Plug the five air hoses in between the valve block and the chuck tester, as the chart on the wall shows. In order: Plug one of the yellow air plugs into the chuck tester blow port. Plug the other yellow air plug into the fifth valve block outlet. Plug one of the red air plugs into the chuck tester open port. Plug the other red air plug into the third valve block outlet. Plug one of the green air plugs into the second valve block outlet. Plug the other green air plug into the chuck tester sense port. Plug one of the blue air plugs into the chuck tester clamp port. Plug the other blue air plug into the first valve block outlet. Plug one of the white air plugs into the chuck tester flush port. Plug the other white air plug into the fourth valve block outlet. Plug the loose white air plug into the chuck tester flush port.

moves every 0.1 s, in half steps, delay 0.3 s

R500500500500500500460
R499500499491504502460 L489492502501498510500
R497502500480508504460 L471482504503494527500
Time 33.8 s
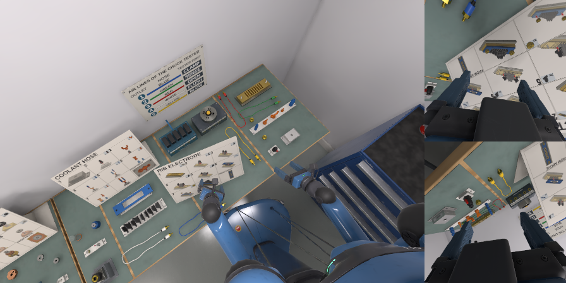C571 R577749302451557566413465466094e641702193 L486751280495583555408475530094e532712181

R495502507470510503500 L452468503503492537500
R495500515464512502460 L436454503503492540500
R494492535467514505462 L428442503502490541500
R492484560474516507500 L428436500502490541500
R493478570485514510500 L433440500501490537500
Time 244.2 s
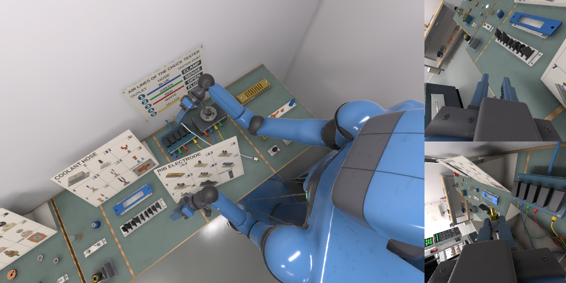C571 R448719352437559449532579552016e544726347 L443744244425556464519569570027e539758226

R500538500e500540500 L500538500e500540500
R502536499e500538500 L502536499e498540501
R502538499e500540500 L502538499e500540500
R500540500e500540500 L500540500e500540500
R500534500e498538501 L500534500e497540502
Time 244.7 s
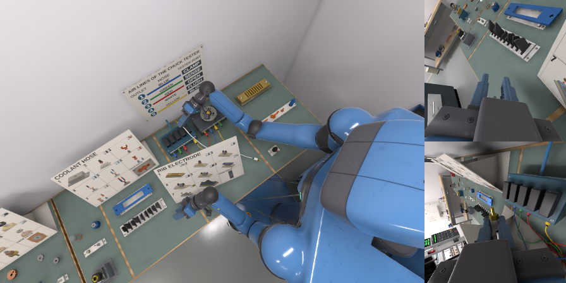C571 R447732352437559449532579552016e544738347 L443757244425556464519569569027e540770226

R500520500e497528502 L500520500e492534506
hold
hold
hold
hold
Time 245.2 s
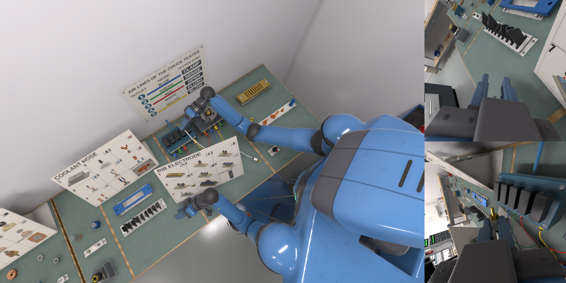C571 R447741352437559449532579552016e544748347 L443767244425556464519569569027e539781226

hold
R508514484501506492500 L497500502496508498500
R517532468503512480500 L492498506493516497500
R526556457505514476500 L486496508492520496500
R532576452510516473500 L483494507492522496500
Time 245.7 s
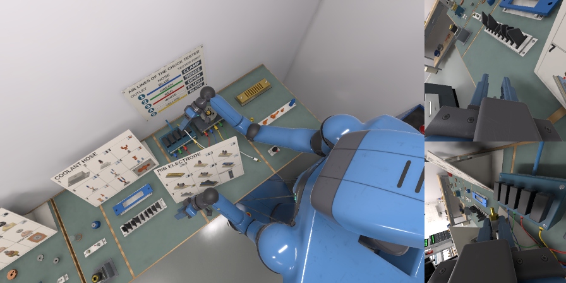C571 R448741352437559449532579552016e543748347 L443766244425556464519569569027e539781226

R535590453517520466500 L482494506493520497500
R532594459525522460500 L485494503496516498500
R524594468526520464500 L487496502496512498500
R512586476522516472500 L488498501497508500500
R501574492514510482500 L492500503499506498500
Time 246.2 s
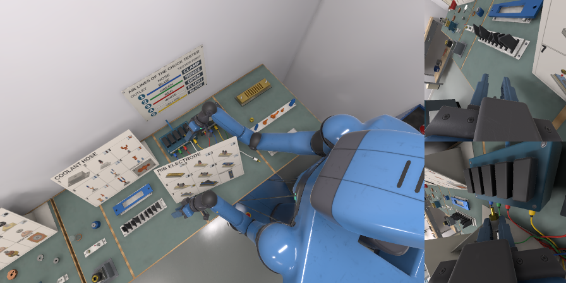C571 R455758340447577464557564552016e548757336 L439765245422557474533573560027e538781226

R494554505 L497500502499506498500
R495530506
hold
hold
hold
